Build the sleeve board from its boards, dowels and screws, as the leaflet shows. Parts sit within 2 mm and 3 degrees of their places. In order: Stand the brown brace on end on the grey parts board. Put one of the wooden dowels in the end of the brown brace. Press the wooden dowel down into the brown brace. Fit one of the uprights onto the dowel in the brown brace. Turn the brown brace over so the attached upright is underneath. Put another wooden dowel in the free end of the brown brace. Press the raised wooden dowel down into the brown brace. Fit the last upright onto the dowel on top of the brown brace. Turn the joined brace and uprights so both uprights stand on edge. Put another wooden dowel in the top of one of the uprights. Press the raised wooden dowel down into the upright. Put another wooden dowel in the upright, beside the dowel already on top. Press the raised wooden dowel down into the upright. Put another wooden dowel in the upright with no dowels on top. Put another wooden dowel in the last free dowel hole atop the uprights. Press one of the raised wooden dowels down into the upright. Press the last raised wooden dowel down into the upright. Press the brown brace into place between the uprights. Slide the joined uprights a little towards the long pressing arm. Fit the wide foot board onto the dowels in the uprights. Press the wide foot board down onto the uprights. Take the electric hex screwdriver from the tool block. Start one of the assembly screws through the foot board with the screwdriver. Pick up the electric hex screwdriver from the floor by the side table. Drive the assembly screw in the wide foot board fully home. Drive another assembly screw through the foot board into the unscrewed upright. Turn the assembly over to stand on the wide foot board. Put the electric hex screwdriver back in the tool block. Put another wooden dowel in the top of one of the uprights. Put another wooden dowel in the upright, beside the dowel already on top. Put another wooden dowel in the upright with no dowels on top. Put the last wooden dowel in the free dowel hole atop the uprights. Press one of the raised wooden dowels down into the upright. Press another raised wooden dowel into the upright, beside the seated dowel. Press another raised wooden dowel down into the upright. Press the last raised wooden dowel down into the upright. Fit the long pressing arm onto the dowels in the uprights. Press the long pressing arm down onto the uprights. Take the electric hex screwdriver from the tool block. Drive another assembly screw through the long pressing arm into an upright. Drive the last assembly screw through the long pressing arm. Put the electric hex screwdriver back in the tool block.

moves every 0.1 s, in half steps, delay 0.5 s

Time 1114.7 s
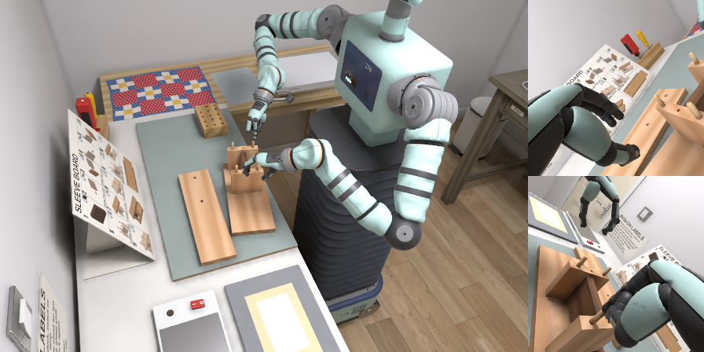C545 R497716507493594466449467421000t518536568i515537604m505536563e508672613 L501707459469594516594532490036t513485605i518436606m504436605e592701404

hold
R499498498
R496500493
R496502493
R498502497
R501502497
R502504499
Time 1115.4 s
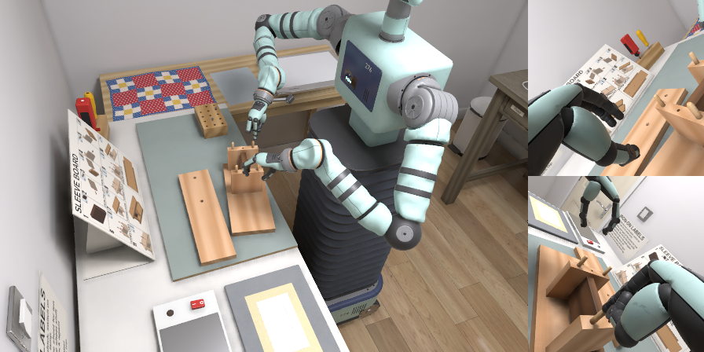C545 R497716507493594466449467421000t518536568i515537604m505536563e508672612 L501707459469594516594532490036t513485605i518436606m504436605e592701404

R500506500i499503501
R500506500
R499508498i499505502
R499512498i500503501
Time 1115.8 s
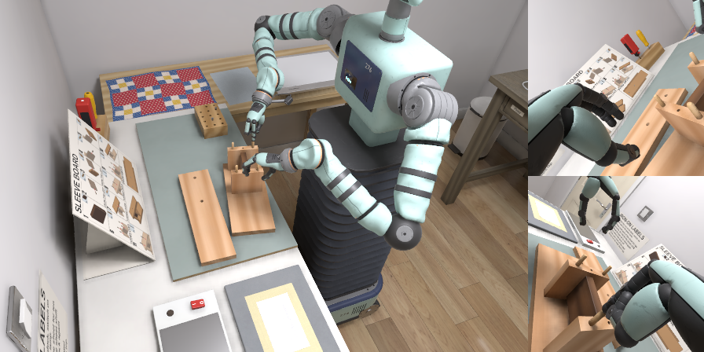C545 R496717505493594466449467421000t518536568i515537604m505536563e507673611 L501707459469594516594532490036t513485605i518436606m504436605e592701404

R499512498i499503501
R499514498i499505501
R497514499i499504501
R497516499
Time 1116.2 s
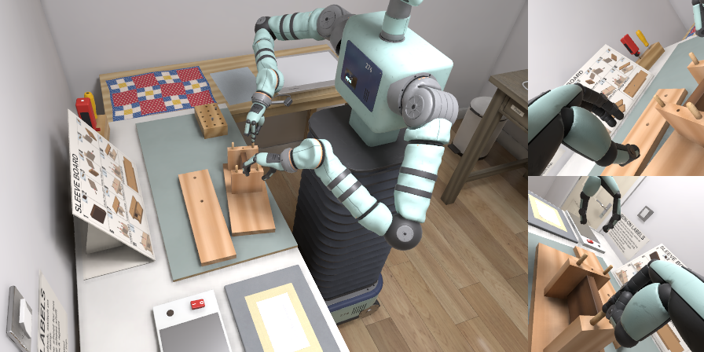C545 R496717505493594465449467421000t518536568i515538604m505536563e507674611 L501707459469594516594532490036t513485605i518436606m504436605e592701404

Ri500501501
R503500501i500498500
Ri500497499
Ri500498499
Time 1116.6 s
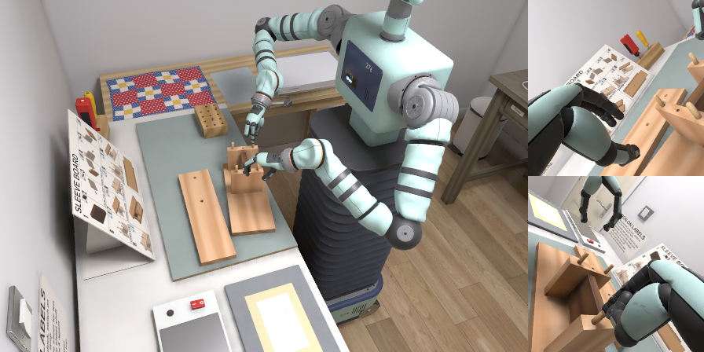C545 R495720505493594465449467421000t518537568i514542605m505536563e508675611 L501707459469594516594532490036t513485605i518436606m504436605e592701404

hold
Ri500501500
Ri500502501
R501490502i500498500
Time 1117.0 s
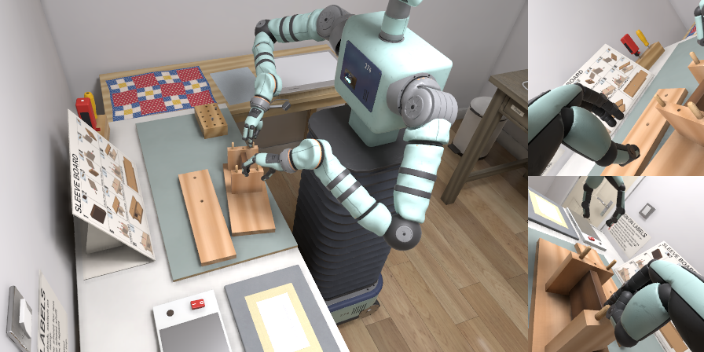C545 R495721505493594466449467421000t518537568i514542605m505536563e508676611 L501707459469594516594532490036t513485605i518436606m504436605e592701404

R501482502
R503478501i500497499
R503480501
R504484502
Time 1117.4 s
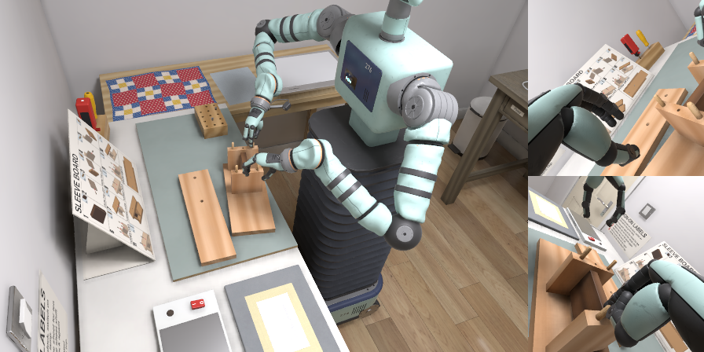C545 R495721505493594466449467421000t518537568i514542605m505536563e508676611 L501707459469594516594532490036t513485605i518436606m504436605e592701404

R506490503
R506496503
R505498504
R504498502
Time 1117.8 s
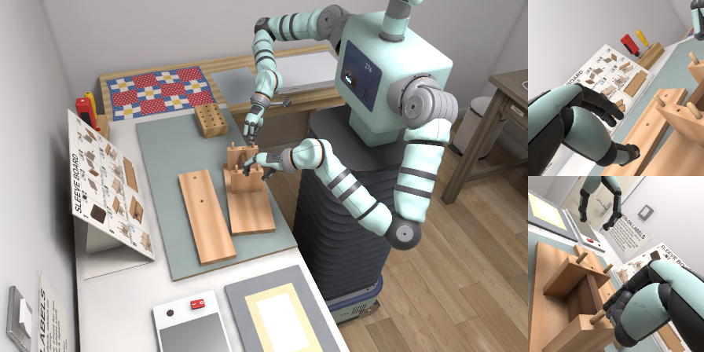C545 R495717505493594466449467421000t518537568i514540604m505536563e507674611 L501707459469594516594532490036t513485605i518436606m504436605e592701404

hold
hold
R505500501
R506502503
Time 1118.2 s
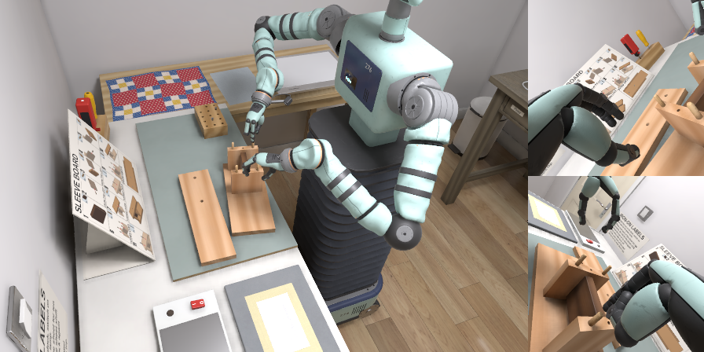C545 R496717506493594466449467421000t518537568i514540604m505536563e507673612 L501707459469594516594532490036t513485605i518436606m504436605e592701404

R504502502
R503504501
R503506501
R502506499
R500508500
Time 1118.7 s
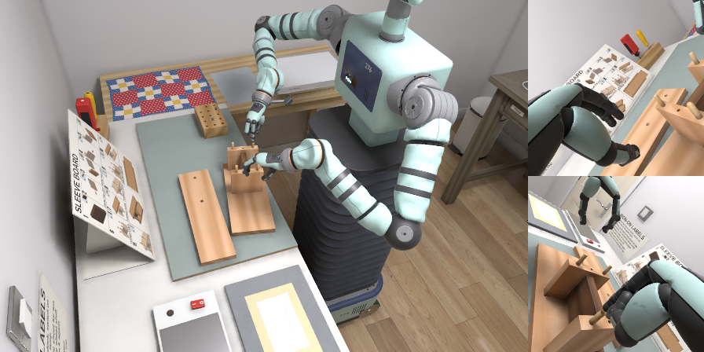C545 R496717506493594466449467421000t518537568i514540604m505536563e508674612 L501707459469594516594532490036t513485605i518436606m504436605e592701404

R500510500i500499500
R499512498
R497514499
R497516499i500501500
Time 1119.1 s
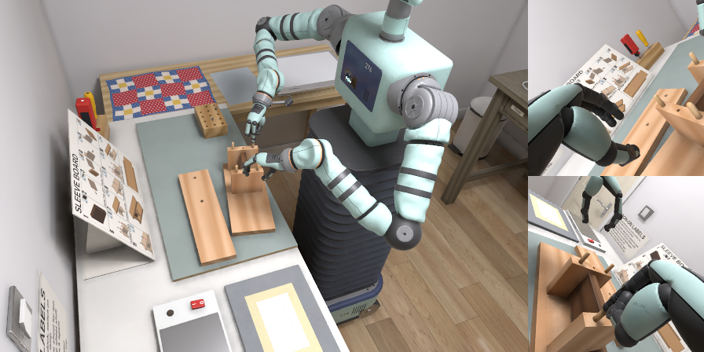C545 R496718506493594465449467421000t518537568i514540604m505536563e508675612 L501707459469594516594532490036t513485605i518436606m504436605e592701404

R497520499
R499522498e500508496
R500522500
R498522501
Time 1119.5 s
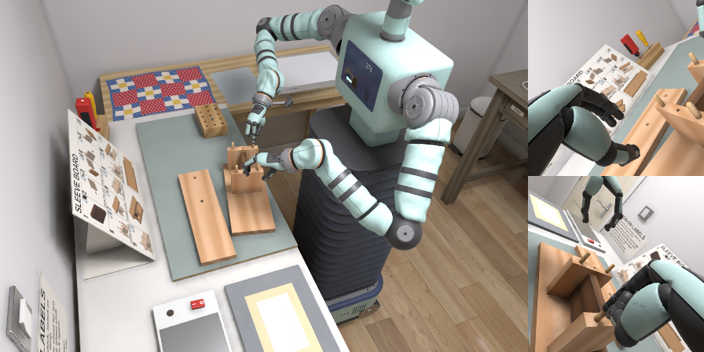C545 R496719506493593465449467421000t518537568i515539604m505536563e508675612 L501707459469594516594533490036t513485605i518436606m504436605e592701404

R497524499
R497512499i499503501
R499506503i499504501
R499506503
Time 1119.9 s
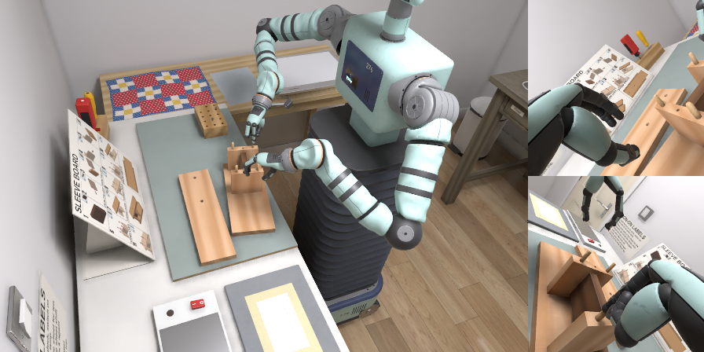C545 R496720505493593465449466421000t518536568i515537603m505536563e508675611 L502707459469594516594533490036t513485605i518436606m504436605e592701404

R499508503i499505502
R499510503i499504501
Ri499504501
Ri499506502
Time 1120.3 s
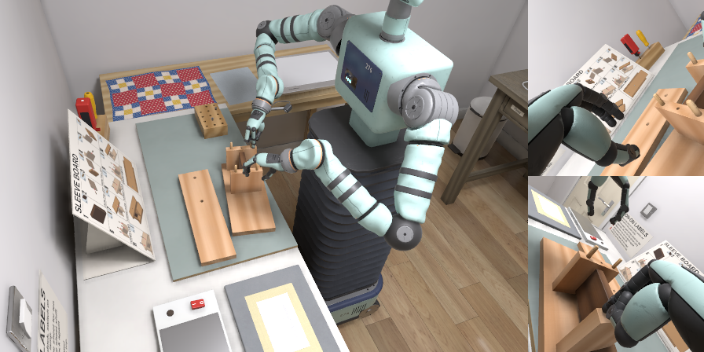C545 R496723505494594465449467421000t518536568i515538604m505536563e509677611 L501707459469594516594532490036t513485605i518436606m504436605e592701404

Ri499504501
Ri499505501
Ri499506501
Ri499507502
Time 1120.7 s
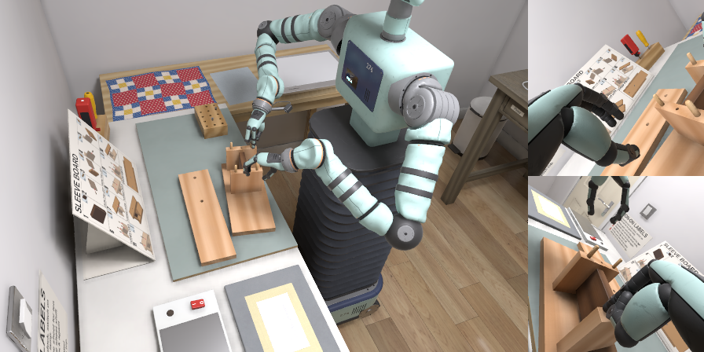C545 R496724505493593465449466421000t518536568i515539604m505536563e509677611 L502707459469594516594533490036t513485605i518436606m504436605e592701404

Ri499504502
R497508499
R497502499
R496494498
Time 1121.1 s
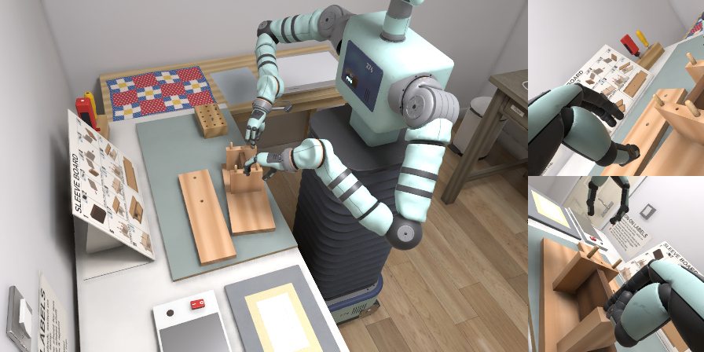C545 R496723505493593465449466421000t518537568i514541604m505536563e509677611 L502707459469594516594533490036t513485605i518436606m504436605e592701404

R496484498i499503501
R498474501i500502500
R503472505i500497499
R506476506i501496499
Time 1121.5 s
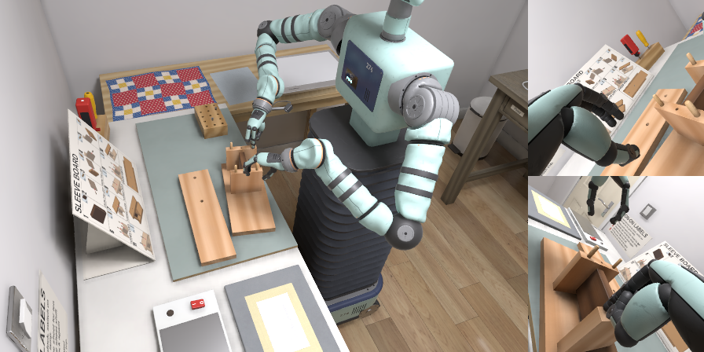C545 R496723506493594465449467421000t518537568i514541605m505536563e509677611 L502707459469594516594533490036t513485605i518436606m504436605e592701404

R503486505
R499496503
R497500502
R499500503
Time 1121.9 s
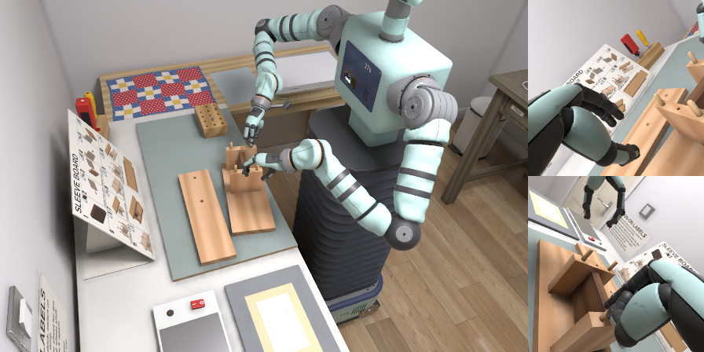C545 R495719506493594466449467421000t518537568i514541605m505536563e508675611 L501707459469594516594532490036t513485605i518436606m504436605e592701404

hold
R503498501
hold
hold
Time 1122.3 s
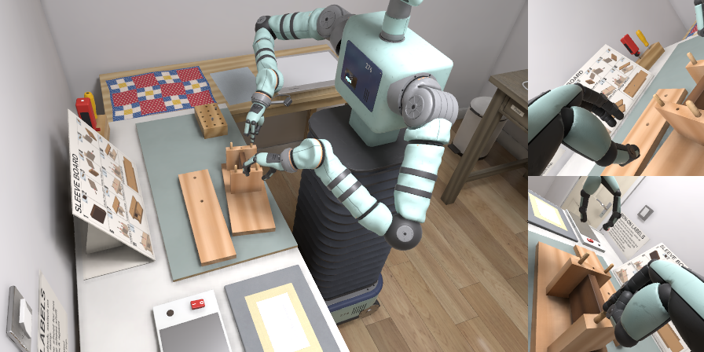C545 R495718506493594466449467421000t518537568i515540605m505536563e508673612 L501707459469594516594532490036t513485605i518436606m504436605e592701404

hold
R502500499
R502502499
R503502501
R503502501
R500504500
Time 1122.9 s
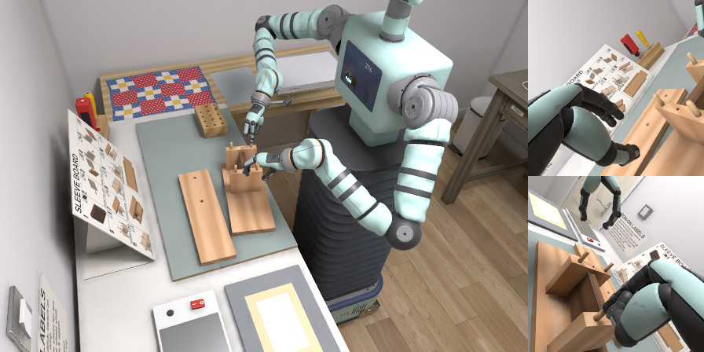C545 R495718507493594466449467421000t518537568i515540605m505536563e508673612 L501707459469594516594532490036t513485605i518436606m504436605e592701404

R500504500
R500506500
R498508501
R498508501i499500500
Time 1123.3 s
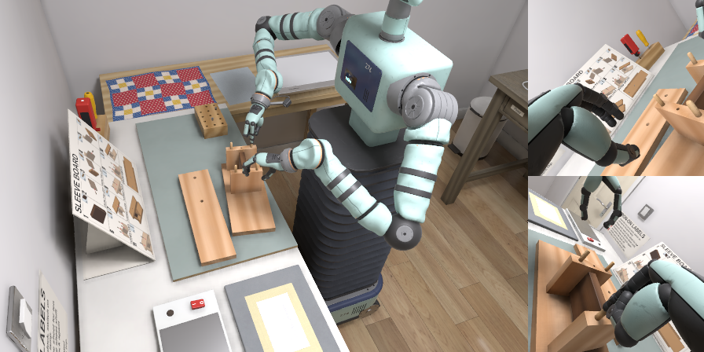C545 R495719506493594465449467421000t518537568i515540605m505536563e508674612 L501707459469594516594532490036t513485605i518436606m504436605e592701404

R498510501
R498512501
R498514501
R497516502
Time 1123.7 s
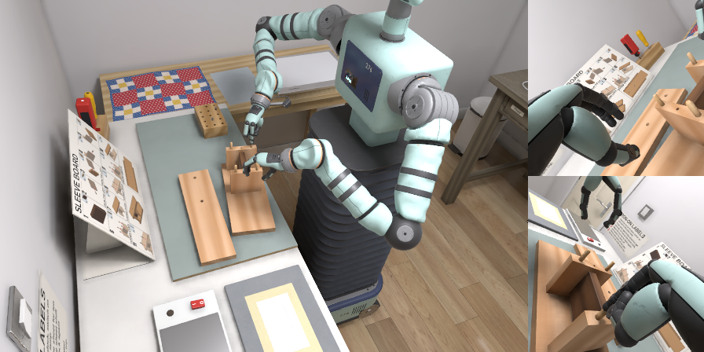C545 R495720506493593465449467421000t518537568i514540604m505536563e508674612 L501707459469594516594533490036t513485605i518436606m504436605e592701404

R496518500
R496520500
R496522500
R496524500
R497526502i499502501
R497526502
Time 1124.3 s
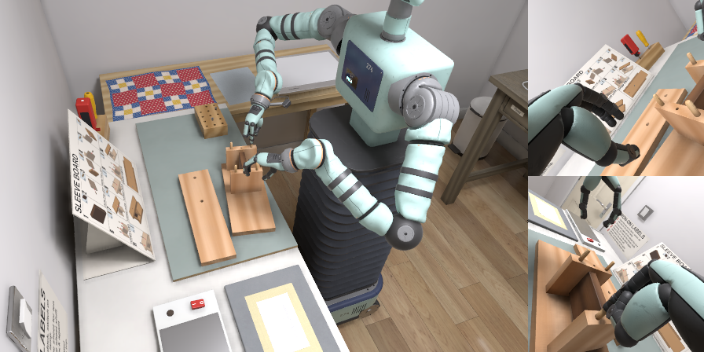C545 R495720506493593465449466421000t518537568i515539604m505536563e508674612 L502707459469594516594533490036t513485605i518436606m504436605e592701404

R496526500
R496528500
R494530501i499503501
hold
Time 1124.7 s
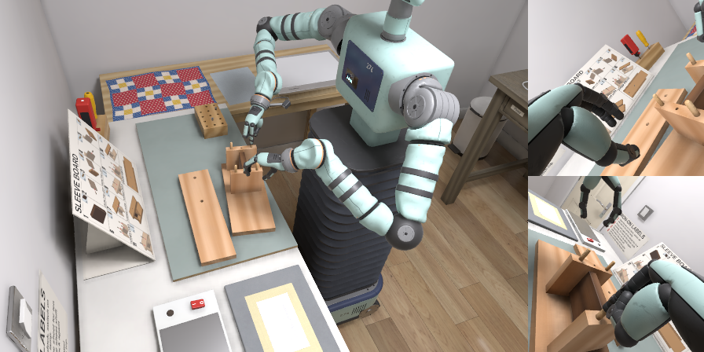C545 R495720506493593464449466421000t518537568i515539604m505536563e508675612 L502707459469594516594533490036t513485605i518436606m504436605e592701404

hold
hold
Ri499503501
hold
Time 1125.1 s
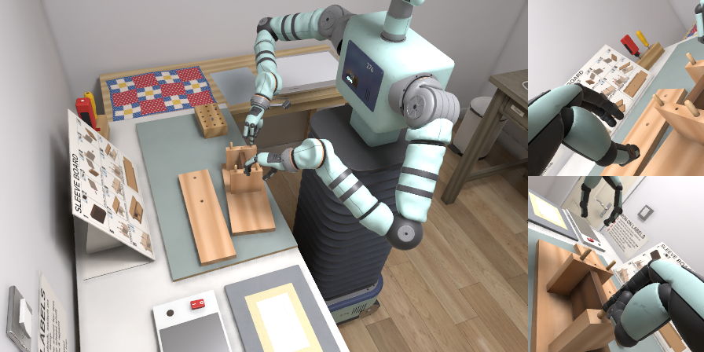C545 R495721506493593464449466421000t518537568i515539604m505536563e509675612 L502707459469594516594533490036t513485605i518436606m504436605e592701404

hold
R496522500
R498516501
R498512501
R500506500
R500504500
R502500499
R503490501
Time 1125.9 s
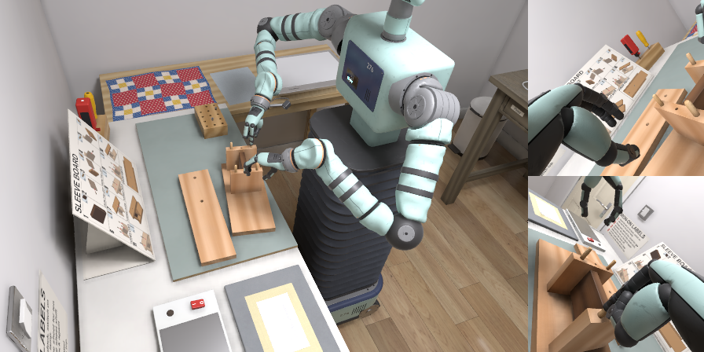C545 R495721506493593465449466421000t518537568i514541605m505536563e509675612 L502707459469594516594533490036t513485605i518436606m504436605e592701404

R501480502
R497470499i500499500
R492466498
R478476494i500498499
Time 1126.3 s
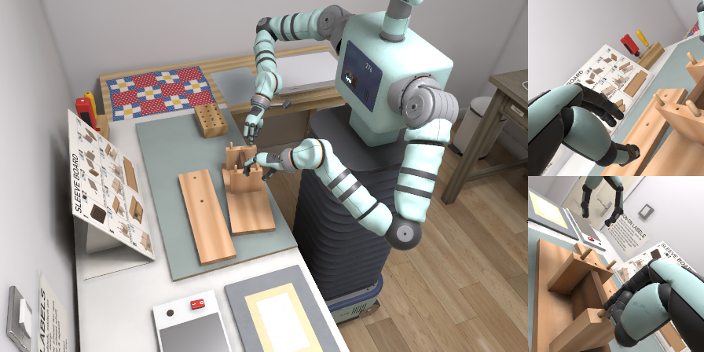C545 R495720506493594465449467421000t518537568i514541605m505536563e508675612 L501707459469594516594532490036t513485605i518436606m504436605e591701404

R468490493
R463494492e482480490
R460496491i500499500
R461496493i500498500
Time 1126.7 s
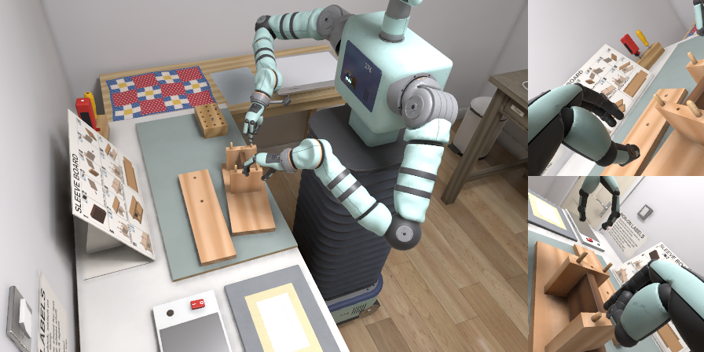C545 R494716506493594465449467421000t518537568i514542605m505536563e507671612 L501707459469594516594532490036t513485605i518436606m504436605e592701404

R465496495i500499500
R475504496i500501500
R486512496
R495512499i500501500
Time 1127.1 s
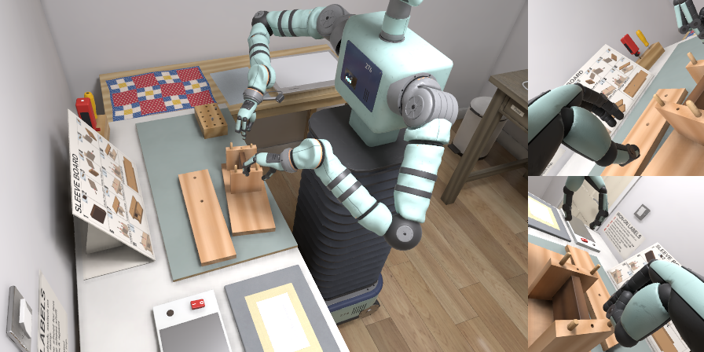C545 R486714505493594466449467421000t518537568i514540604m505536563e503667610 L501707459469594516594532490036t513485605i518436606m504436605e592701404

R500506500
Ri500501500
hold
Ri500501500
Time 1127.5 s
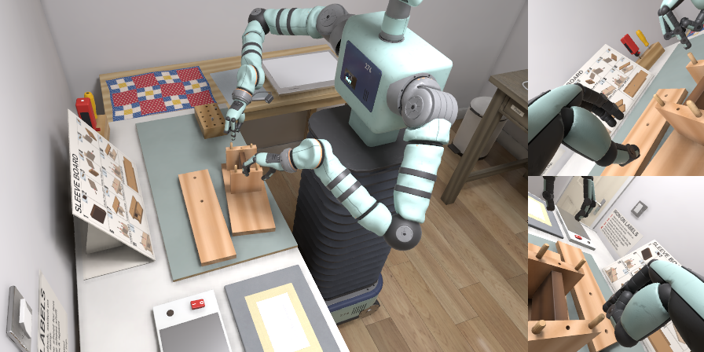C545 R479715503493594466449467421000t518537568i515539604m505536563e501666608 L501707459469594516594532490036t513485605i518436606m504436605e592701404

Ri499503501
hold
Ri499504501
Ri500501500
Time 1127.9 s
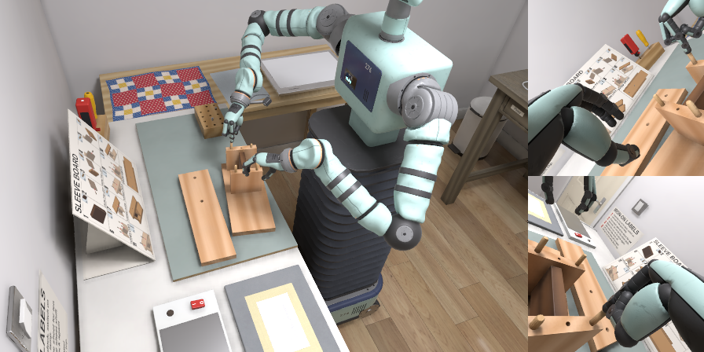C545 R479716503493594466449467421000t518536568i515538604m505536563e501667608 L501707459469594516594532490036t513485605i518436606m504436605e592701404

R500498500i500501500
R499498498
R501500497i500501500
R502502499
R500504500
R500504500i500501500
R503506501
R500508500i499502501
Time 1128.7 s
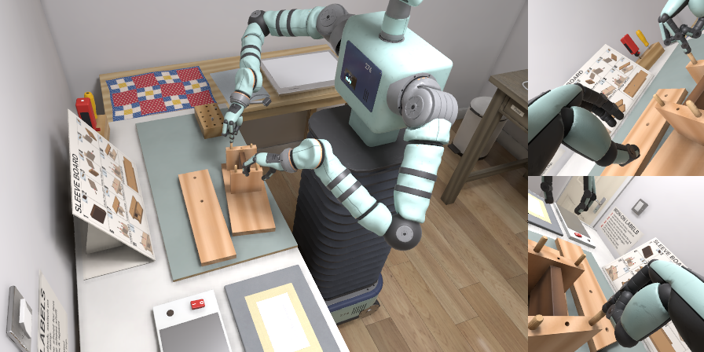C545 R478717503493594466449467421000t518536568i515537604m505536563e501667607 L501707459469594516594532490036t513485605i518436606m504436605e592701404

R500508500
R500508500i499504501
R498510501i499504501
R498512501i499505501
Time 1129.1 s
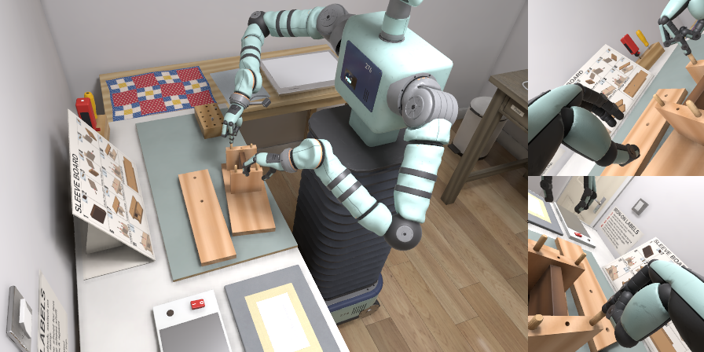C545 R478717503493594465449467421000t518536568i515537603m505536563e501668607 L501707459469594516594532490036t513485605i518436606m504436605e592701404

R498514501
R498514501
R497516502i499506502
R497516502
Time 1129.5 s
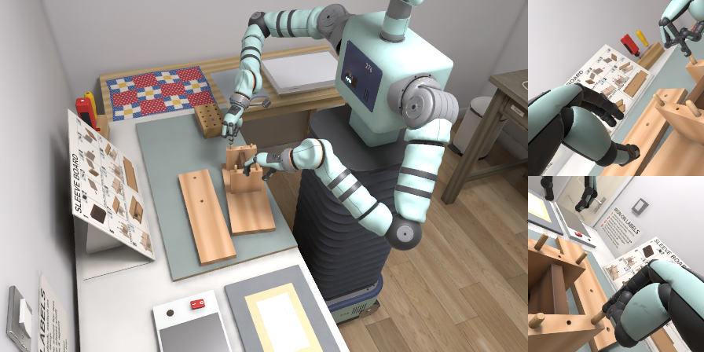C545 R478718503493594465449467421000t518536568i515537603m505536563e501668607 L501707459469594516594533490036t513485605i518436606m504436605e592701404

R498518501i499507502
R497520502i498507502
R497522502i498508502
R496524500
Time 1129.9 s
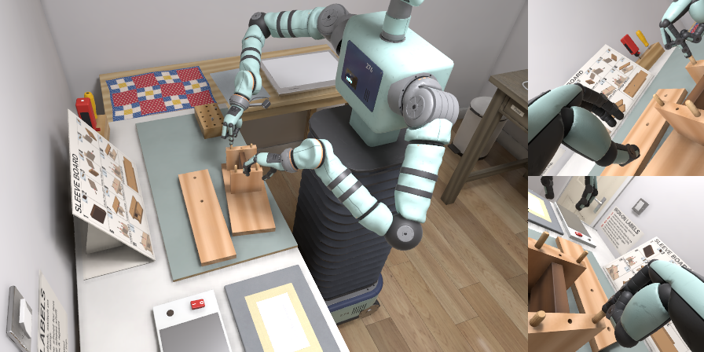C545 R478719503493593465449467421000t518536568i515537604m505536563e501669607 L502707459469594516594533490036t513485605i518436606m504436605e592701404

R496524500i498508502
R496526500
R496526500i498509502
R496528500
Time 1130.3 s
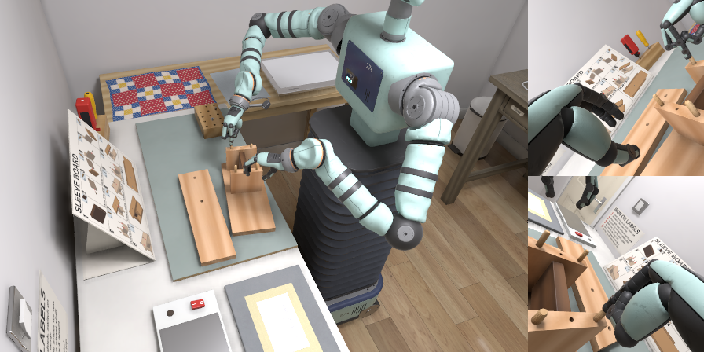C545 R478719503493593465449466421000t518536568i515538604m505536563e502669607 L502707459469594516594533490036t513485605i518436606m504436605e592701404

R496530500
R496530500i498509502
Ri498510502
R496528500
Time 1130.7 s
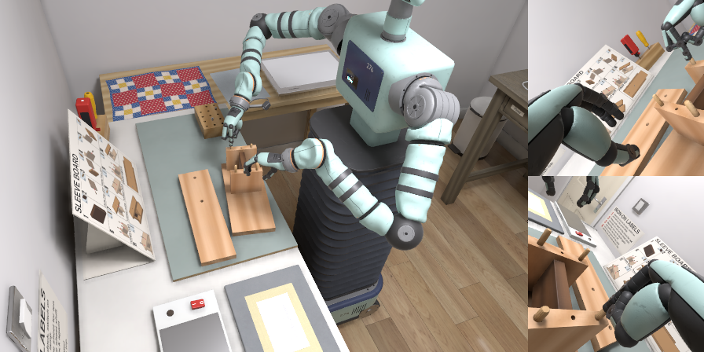C545 R478720503493593465449466421000t518536568i515539604m505536563e502670607 L502707459469594516594533490036t513485605i518436606m504436605e592701404

Ri498510502
Ri498510502
hold
hold
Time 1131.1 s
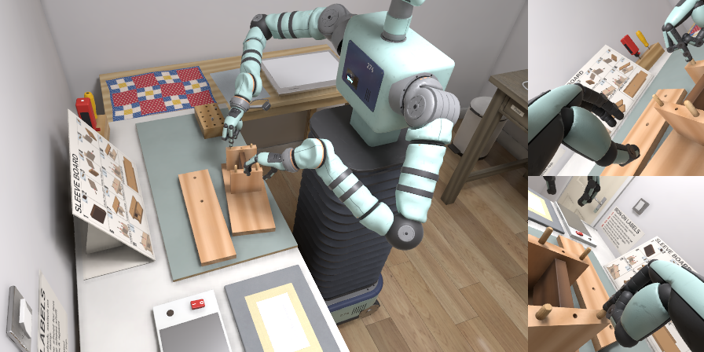C545 R478721503493593464449466421000t518537568i514540604m505536563e502670607 L502707459469594516594533490036t513485605i518436606m504436605e592701404

R495524499
R496520498
R496514498
R498508497i499506501
R502488499i500499500
R507484500i501495499
R508478502i501495499
R505472501i501496499
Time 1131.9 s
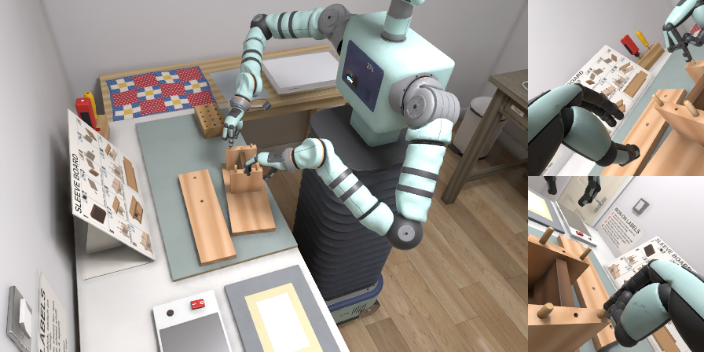C545 R478722503493594465449467421000t518537568i513546606m505536563e502671607 L502707459469594516594533490036t513485605i518436606m504436605e592701404

R504468495
R505468488
R506478475i500499500
R509490464
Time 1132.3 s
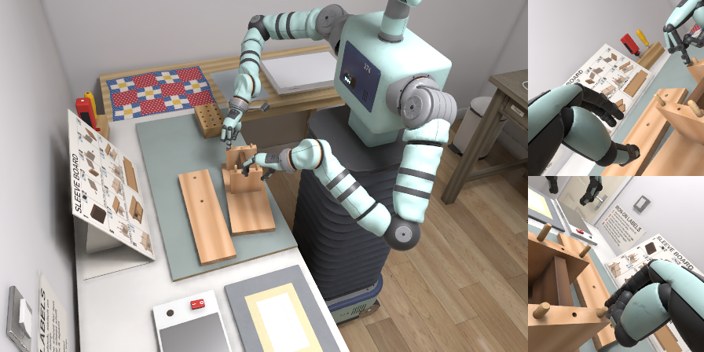C545 R478721503493594466449467421000t518537568i514544606m505536563e502670607 L501707459469594516594532490036t513485605i518436606m504436605e592701404

R509494460e483512463
R510496457
R510496457
R508496458
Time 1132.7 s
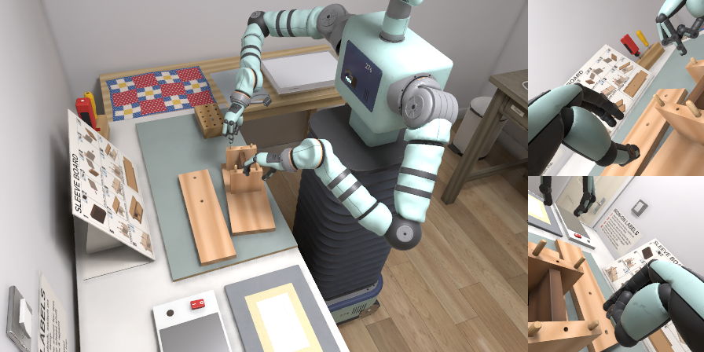C545 R479714500493594466449467421000t518537568i515541605m505536563e500667605 L501707459469594516594532490036t513485605i518436606m504436605e592701404

R508498458
R511498459
R512496461
R511498463
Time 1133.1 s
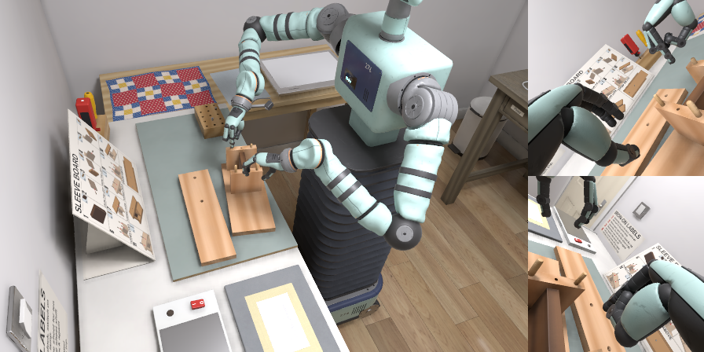C545 R480714492493594466449467421000t518537568i515540605m505536563e496671596 L501707459469594516594532490036t513485605i518436606m504436605e592701404

R509504472
R506510483
R503510494
R503506501
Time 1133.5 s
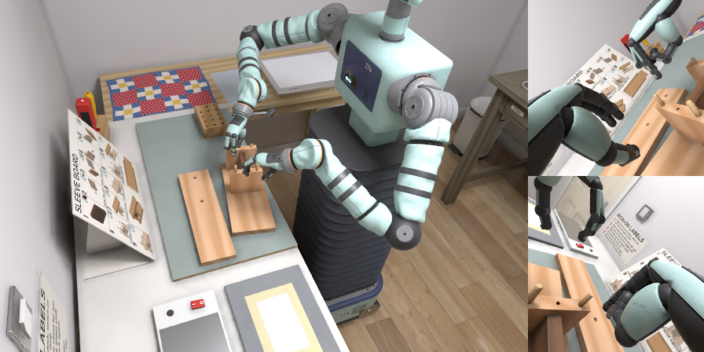C545 R482714482493594466449467421000t518537568i515540605m505536563e494675587 L501707459469594516594532490036t513485605i518436606m504436605e592701404

R504502502
hold
hold
hold
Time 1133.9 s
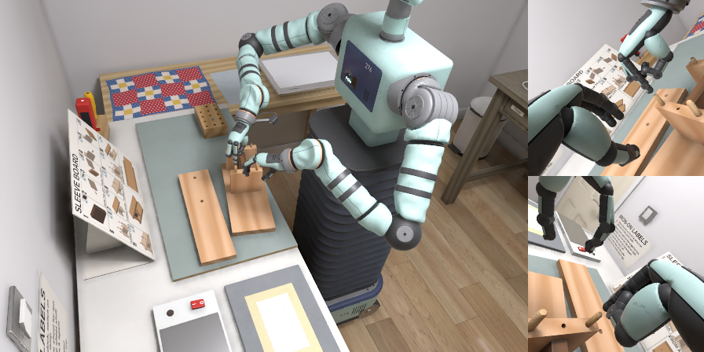C545 R483716476493594466449467421000t518537568i515540605m505536563e494677583 L501707459469594516594532490036t513485605i518436606m504436605e592701404

R502498503
R503498505
hold
R501502502
R501504502
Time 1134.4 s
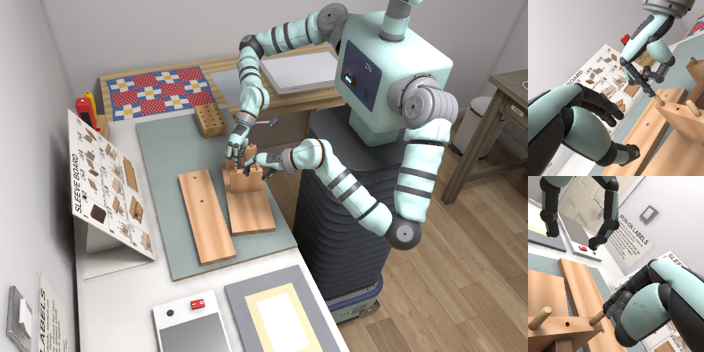C545 R484716476493594466449467421000t518537568i515540605m505536563e495678583 L501707459469594516594532490036t513485605i518436606m504436605e592701404

R501502502
R501504502
R501506502
R500508500
